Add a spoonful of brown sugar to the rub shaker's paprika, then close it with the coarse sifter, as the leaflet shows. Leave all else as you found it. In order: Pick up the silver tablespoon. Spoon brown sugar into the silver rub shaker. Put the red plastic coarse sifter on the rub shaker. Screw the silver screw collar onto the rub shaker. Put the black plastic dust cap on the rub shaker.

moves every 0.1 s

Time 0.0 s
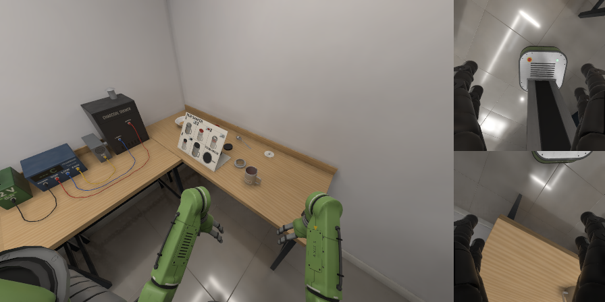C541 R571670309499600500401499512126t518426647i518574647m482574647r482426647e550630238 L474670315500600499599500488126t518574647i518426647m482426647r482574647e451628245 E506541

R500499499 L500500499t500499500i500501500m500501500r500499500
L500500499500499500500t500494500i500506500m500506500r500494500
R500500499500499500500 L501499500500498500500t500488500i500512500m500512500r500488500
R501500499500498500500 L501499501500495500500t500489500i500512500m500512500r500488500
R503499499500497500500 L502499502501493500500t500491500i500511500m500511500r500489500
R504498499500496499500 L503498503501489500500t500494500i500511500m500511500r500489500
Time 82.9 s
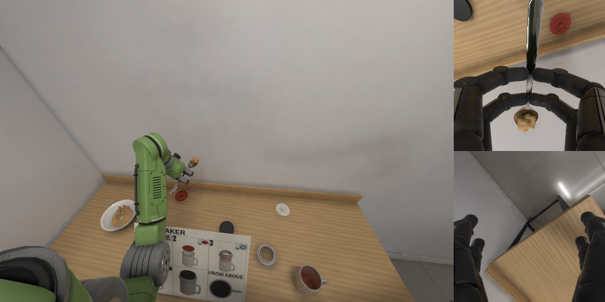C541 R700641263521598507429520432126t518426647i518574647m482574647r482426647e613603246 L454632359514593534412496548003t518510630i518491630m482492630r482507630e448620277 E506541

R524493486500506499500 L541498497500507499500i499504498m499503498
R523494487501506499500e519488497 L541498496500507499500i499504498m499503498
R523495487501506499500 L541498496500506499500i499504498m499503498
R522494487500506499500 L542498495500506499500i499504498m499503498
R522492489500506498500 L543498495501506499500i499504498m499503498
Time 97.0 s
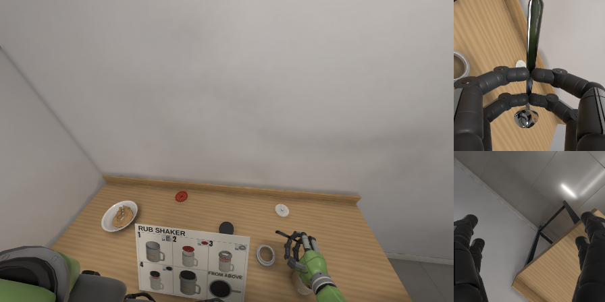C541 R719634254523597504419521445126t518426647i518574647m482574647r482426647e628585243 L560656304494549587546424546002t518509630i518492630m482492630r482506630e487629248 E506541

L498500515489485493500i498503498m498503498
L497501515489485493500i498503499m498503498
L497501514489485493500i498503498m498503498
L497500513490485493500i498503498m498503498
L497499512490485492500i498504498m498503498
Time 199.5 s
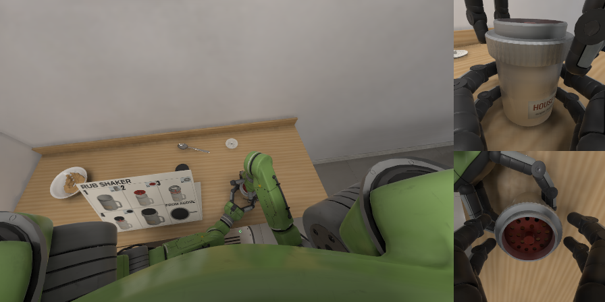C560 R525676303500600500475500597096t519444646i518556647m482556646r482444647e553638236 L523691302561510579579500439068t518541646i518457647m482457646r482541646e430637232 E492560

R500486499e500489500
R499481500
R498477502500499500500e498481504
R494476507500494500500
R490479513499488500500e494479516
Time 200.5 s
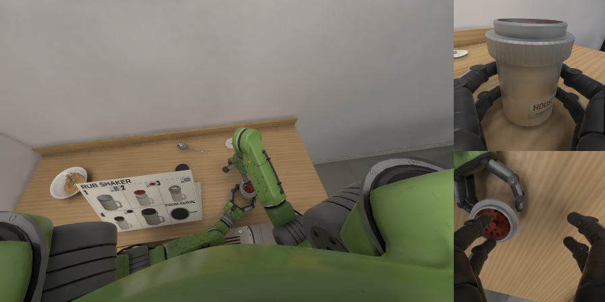C560 R515663316500600498448502586096t519444646i518556647m482556646r482444647e546623253 L523691302561510579579500439068t518541646i518457646m482457646r482541646e430637232 E492560

R471502529500485502500
R470504528500485502500
R469506526500485501500
R468508524500485501500
R467509523500485502500
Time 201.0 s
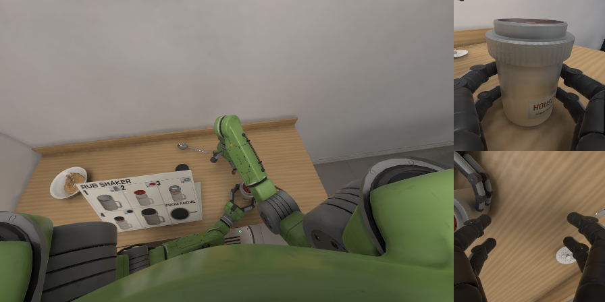C560 R498666331499600495425503567096t519444646i518556647m482556646r482444647e536622269 L523691302561510579579500439068t518541646i518457646m482457646r482541646e430637232 E492560

R467509522501485502500
R467510521501484502500
R466510520500484502500
R466509519500485502500
R465508516500485502500
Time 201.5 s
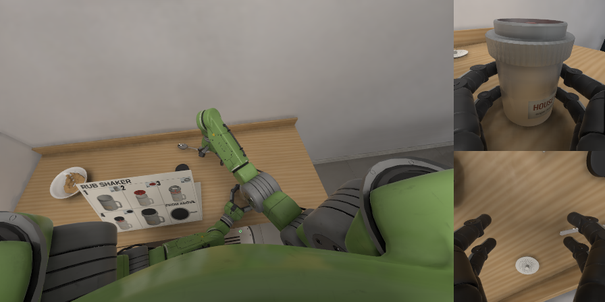C560 R481671342499600493410502544096t519444646i518556647m482556646r482444647e525620283 L523691302561510579579500439068t518541646i518457646m482457646r482541646e430637232 E492560

R463509513500485502500
R461511510500485502500
R461512506501486502500
R462512501501487502500
R463512496500488502500
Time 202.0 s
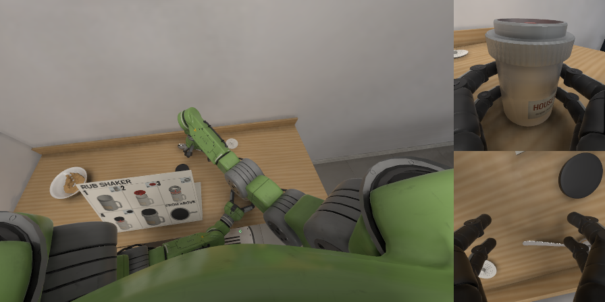C560 R464677347500600492402501521096t519444646i518556647m482556646r482444647e512615293 L523691302561510579579500439068t518541646i518457646m482457646r482541646e430637232 E492560

R466512492500491502500
R469511490500493501500
R473510489501495501500
R477508490501496501500
R482507492500497502500
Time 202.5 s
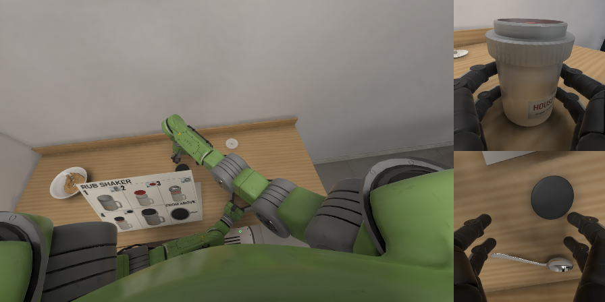C560 R447683343500600491400501507096t519444646i518556647m482556646r482444647e502612295 L523691302561510579579500439068t518541646i518457646m482457646r482541646e431637232 E492560

R487505494500498501500
R491504495
R495502496501499501500
R498500497
hold
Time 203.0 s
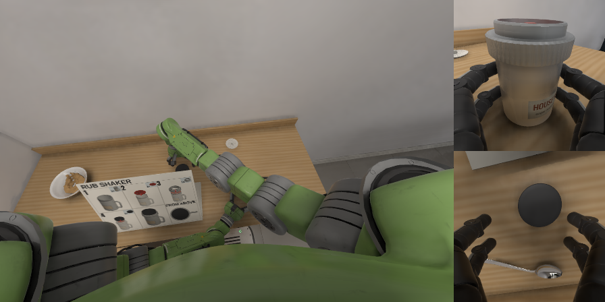C560 R442685341500600492400500504096t519444646i518556647m482556646r482444647e499611295 L523691302561510579579500439068t518541646i518457646m482457646r482541646e431637232 E492560

hold
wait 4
R502499499
hold
hold
hold
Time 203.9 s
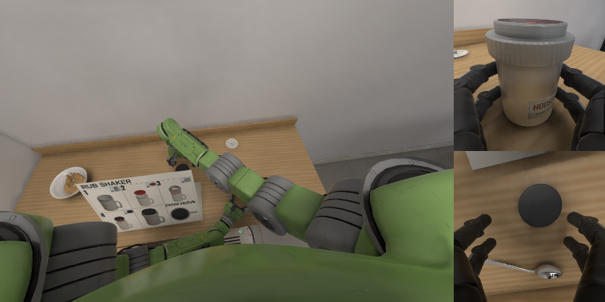C560 R442685341499600492400500504096t519444646i518556647m482556646r482444647e499611294 L523691302561510579579500439068t518541646i518457646m482457646r482541646e430637232 E492560

R501500499
R500501498 Lt501466491i499550482m499550482r499452484
R499502497 Li499550482m499550482r499452484
R498502496 Li499550482m499550482r499452484
R497504494 Li499551482m499549482r499452484
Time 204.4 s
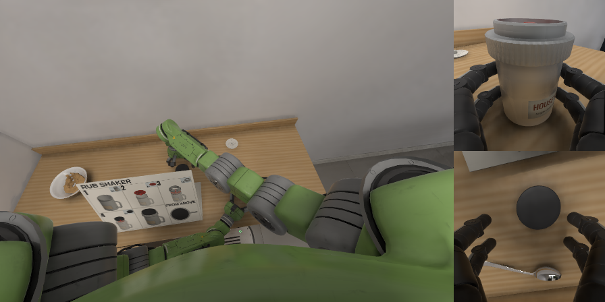C560 R441687340499600492400500504096t519444646i518556647m482556646r482444647e498611294 L523691302561510579579500439068t519541646i518457646m482457646r482541646e430637232 E492560

R496506493 Li499551482m499549482r499452484
R496507493 Li499551482m499549482r499452484
R496508494 Li499551482m499549482r499452484
R496509494 Li499551482m499549482r499452484
R497510494 Li499551482m499549482r499452484
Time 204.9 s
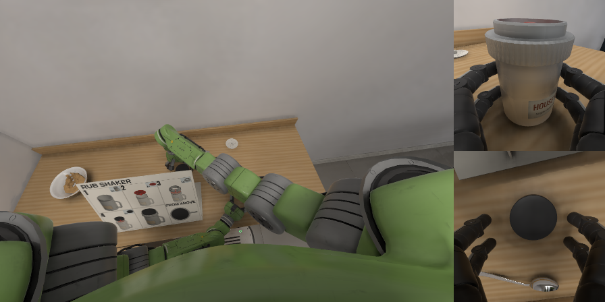C560 R438691337500600492400500504096t519444646i518556647m482556646r482444647e497611294 L523691302561510579579500439068t519541646i518457647m482457646r482541646e430637232 E492560

R497510495 Li499551482m499549482r499452484
R498510495 Li499551482m499549482r499452484
R499505497 Li499551482m499549482r499452484
Li499551482m499549482r499452484
Li499551482m499549482r499452484
R501499499 Li499551482m499549482r499452484
R501500499 Li499551482m499549482r499452484
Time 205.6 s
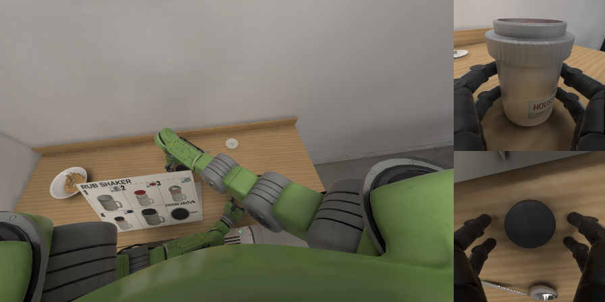C560 R437695336499600492400500504096t519444646i518556647m482556646r482444647e495610294 L523691302561510579579500439068t519541646i518457647m482457646r482541646e430637232 E492560

R500504498 Li499551482m499549482r499452484
R499507498 Li499551482m499549482r499452484
R499507499 Li499551482m499549482r499452484
R501505499 Li499551482m499549482r499452484
R502504499 Li499551482m499549482r499452484
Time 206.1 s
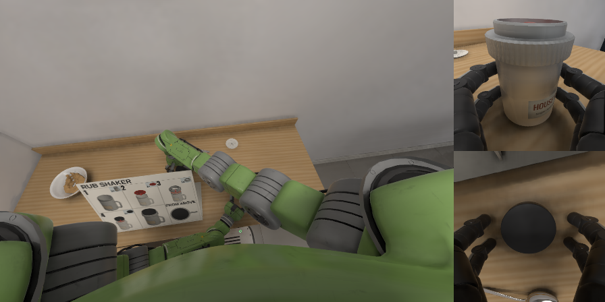C560 R437698335500600492400500504096t519444646i518556647m482556646r482444647e494609295 L523691302561510579579500439068t519541646i518457647m482457646r482541646e431637232 E492560

Li499551482m499549482r499452484
R501500500 Li499551482m499549482r499452484
Li499551482m499549482r499452484
Li499551482m499549482r499452484
Li499551482m499549482r499452484
Li499551482m499549482r499452484
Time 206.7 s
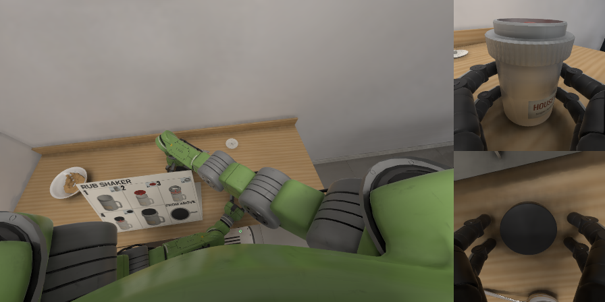C560 R437699335499600492400500504096t519444646i518556647m482556646r482444647e493609295 L523691302561510579579500439068t519541646i518457647m482457646r482541646e431637232 E492560

R501500499 Li499551482m499549482r499452484
R502501499 Li499551482m499549482r499452484
R502501499 Li499551482m499549482r499452484
Li499551482m499549482r499452484
Li499551482m499549482r499452484
Li499551482m499549482r499452484
Li499551482m499549482r499452484
Li499551482m499549482r499452484
Rt500503500i500497500m500497500r500502499 Li499551482m499549482r499452484
Rt500505500i500495500m500495500r500504500 Li499551482m499549482r499452484
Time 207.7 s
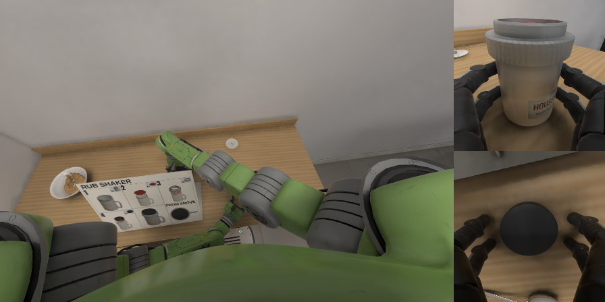C560 R437699336499600492400500504095t519445646i518556646m482556646r482444647e493608295 L523691302561510579579500439068t519541646i518457647m482457646r482541646e430637232 E492560

Ri500495500m500495500r500505500 Li499551482m499549482r499452484
Ri500495500m500494500r500506500 Li499551482m499549482r499452484
Rt500502500i500495500m500494500 Li499551482m499549482r499452484
Ri500495500m500494500r500505500 Li499551482m499549482r499452484
Rt500502500i500495500m500494500r500505500 Li499551482m499549482r499452484
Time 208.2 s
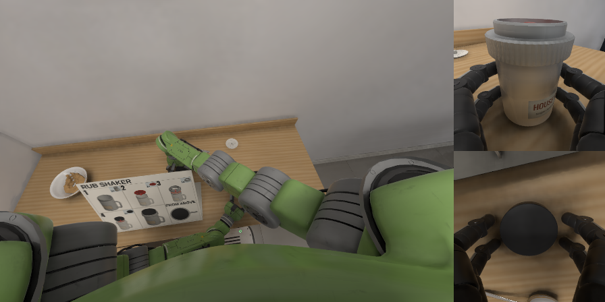C560 R437699336499600492400500504082t519450646i518548646m482549646r482451646e493608295 L523691302561510579579500439068t519541646i518457647m482457646r482541646e430637232 E492560

Rt500503500i500495500m500494500r500505500 Li499551482m499549482r499452484
Rt500504500i500495500m500494500r500505500 Li499551482m499549482r499451484
Rt500504500i500495500m500494500r500505500 Li499551482m499549482r499451484
Rt500504500i500495500m500495500r500505500 Li499550482m499549482r499451484
Ri500495500m500495500r500505500 Li499550482m499549482r499451484
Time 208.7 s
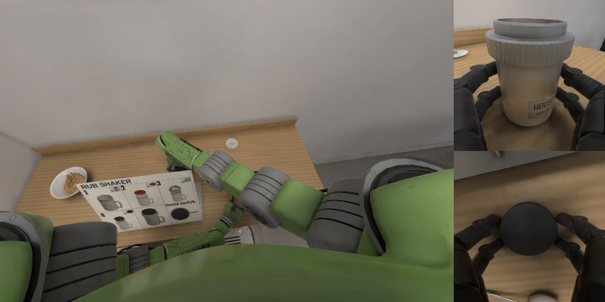C560 R437699336499600492400500504071t519455646i518541646m482541646r482457646e493608295 L523691302561510579579500439068t519541646i518457646m482457646r482541646e430637232 E492560

Rt500504500i500495500m500495500r500505500 Li499550482m499549482r499451484
Rt500505500i500500501m500495500r500501500 Li499550482m499549482r499451484
Rt500505500m500495500 Li499550482m499549482r499451484
Rt500503500i500493499m500494500r500506500 Li499550482m499549482r499451484
Rt500510499i500481497m500484498r500517498 Li499550482m499549482r499451484
Rt500517498i500472494m500475495r500526496 Li499550482m499549482r499451484
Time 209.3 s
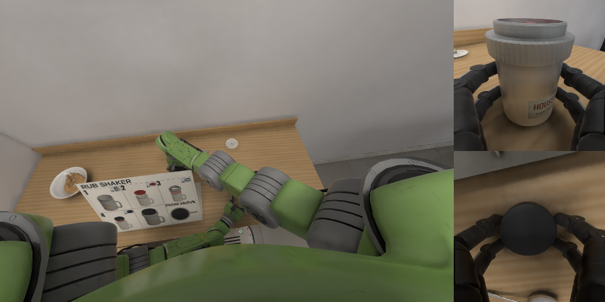C560 R437699336499600492400500504063t519459647i518538647m482537646r482459646e493608295 L523691302561510579579500439068t519541646i518457646m482457646r482541646e430637232 E492560

Rt500519497i500473494m500474494r500528495 Li499550482m499549482r499451484
Li499550482m499549482r499451484
Li499550482m499549482r499451484
Rt499517497 Li499550482m499549482r499451484
Li499550482m499549482r499451484
Li499550482m499549482r499451484
Li499550482m499549482r499451484
Li499550482m499549482r499451484
Li499550482m499549482r499451484
Li499550482m499549482r499451484
Li499550482m499549482r499451484
Li499550482m499549482r499451484
Li499550482m499549482r499451484
Li499550482m499549482r499451484
Li499550482m499549482r499451484
Li499550482m499549482r499451484
R501498499 Li499550482m499549482r499451484
R502496500 Li499550482m499549482r499451484
R502493501 Li499550482m499549482r499451484
R503490501 Li499550482m499549482r499451484
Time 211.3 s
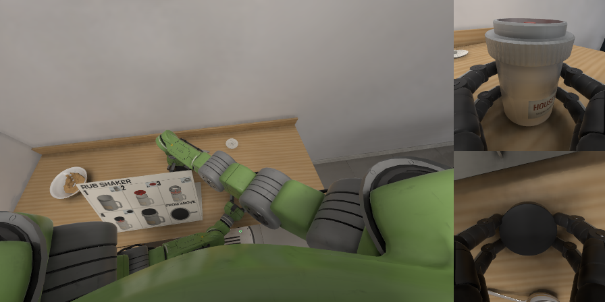C560 R437698336499600492400500504062t519460647i518538647m482537646r482460646e494609295 L523691302561510579579500439068t519541646i518457646m482457646r482541646e431637232 E492560

R504486502 Li499550482m499549482r499451484
R506484504 Li499550482m499549482r499451484
R508480507 Li499550482m499549482r499451484
R510478508 Li499550482m499549482r499451484
R514478511 Li499550482m499549482r499451484
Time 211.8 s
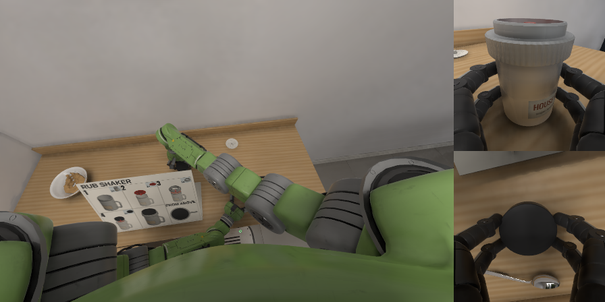C560 R440689339499600492400499504062t519460647i518538647m482537646r482460646e498611294 L523691302561510579579500439068t519541646i518457646m482457646r482541646e430637232 E492560

R519479513499499500500 Li499550482m499549482r499451484
R525481513499496500500 Li499550482m499549482r499451484
R529483510500494499500 Li499550482m499549482r499451484
R533487506500493499500 Li499550482m499549482r499451484
R534490503500492499500 Li499550482m499549482r499451484
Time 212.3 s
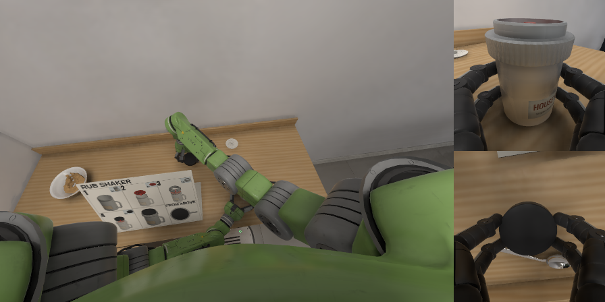C560 R452680345499600492400499497062t519460646i518538647m482537646r482460646e506614294 L523691301561510579579500439068t519541646i518457646m482457646r482541646e430637232 E492560

R536493500500491499500e521505493 Li499550482m499549482r499451484
R536495498500490499500 Li499550482m499549482r499451484
R535495495500489499500 Li499550482m499549482r499451484
R534493493500488499500 Li499550482m499549482r499451484
R533492489499488499500 Li499550482m499549482r499451484
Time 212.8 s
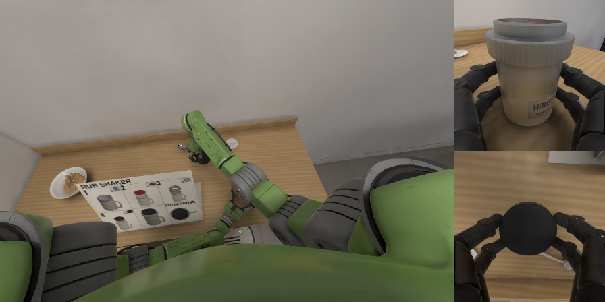C560 R470677344501600492402499479062t519460646i518538647m482537646r482460646e517617288 L523691302561510579579500439068t519541646i518457646m482457646r482541646e430637232 E492560

R533491487499488499500 Li499550482m499549482r499451484
R533491486499488499500
R533490485500487499500
R532490483500487499500
R531490482499487499500
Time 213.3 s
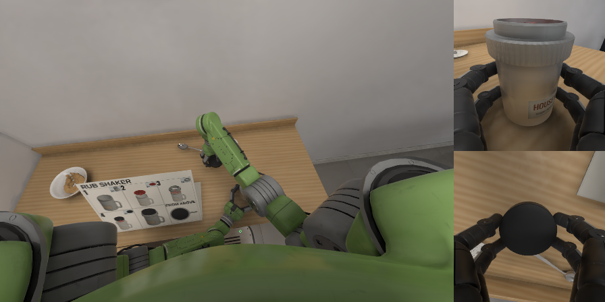C560 R485672337502600493408499460062t519460646i518538647m482536646r482460646e528618278 L523691302561510579579500439068t519541646i518457646m482457646r482541646e430637232 E492560

R530492482499488499500
R529493481499488499500
R529493479500488499500
R529492477500488499500
R528493475499489499500
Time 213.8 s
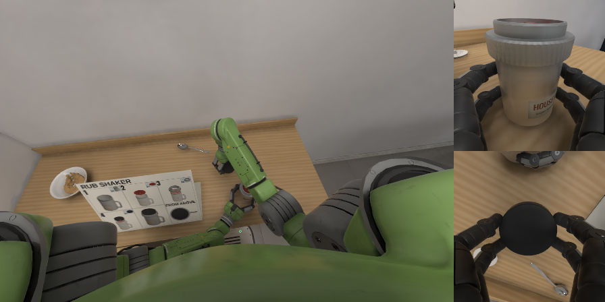C560 R501667327504600494420500440062t519460646i518538647m482536646r482460646e538617265 L523691302561510579579500439068t519541646i518457646m482457646r482541646e430637232 E492560

R527494475499489499500
R526495474500488499500
R525495473500489499500e517500472
R523496473499491499500
R521497475499492499500e514503475
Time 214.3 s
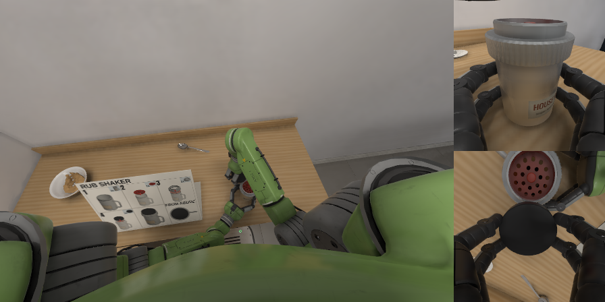C560 R514664314505600495432500426062t519460646i518538647m482536646r482460646e547615251 L523690302561510579579500439068t519541646i518457646m482457646r482541646e430636232 E492560

R519498477499494499500 Le501498501
R516501479499495499500e511503479
R514504483499496499500
R512507486499497499500
R510506490
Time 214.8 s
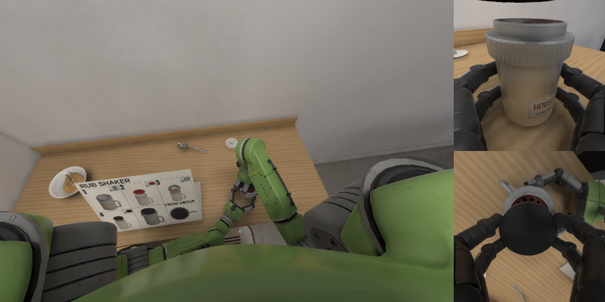C560 R522664304506600495439500421062t519460646i518538647m482536646r482460646e552616240 L523689302561510579579500439068t519541646i518457646m482457646r482541646e429636232 E492560

R507505492
R505504495500500500500e502506494
R503503497 Le502497501
hold
hold
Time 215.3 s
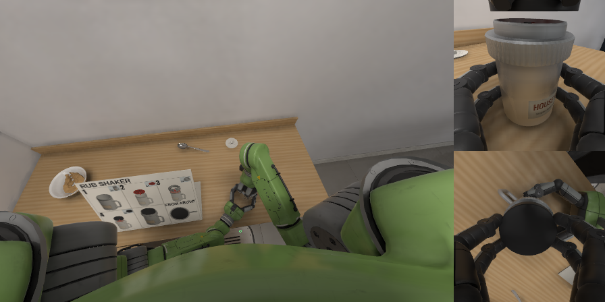C560 R524666302506600495439500421062t519460646i518538647m482536646r482460646e553617237 L523690302561510579579500439068t519541646i518457646m482457646r482541646e430636232 E492560

hold
Ri501474493m501475494r501526494
Ri501474493m501475494r501526494
Ri501474494m501475494r501527494
R499500499i501474494m501475494r501526494
Ri501474494m501475494r501526494
R499500500i501474494m501475494r501526494
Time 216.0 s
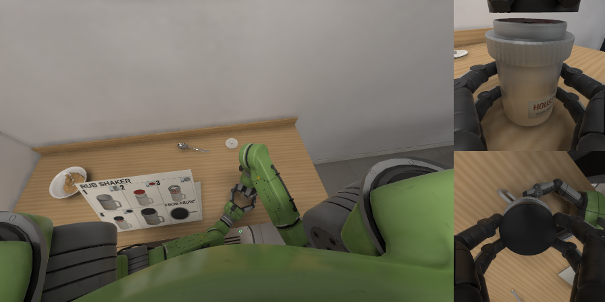C560 R524666302507600494439500421062t519460646i518537646m482536646r482460646e553617237 L523690302561510579579500439068t519541646i518457646m482457646r482541646e430636232 E492560

Ri501474494m501475494r501526494
Ri501474494m501475494r501526494
Ri501474494m501475494r501526494
Ri501474494m501475494r501526495
R500501499i501474494m501475494r501526495
R500502500i501474494m501475494r501526494
R500503501i501474494m501475494r501526494
R500503501i501474494m501475494r501526494
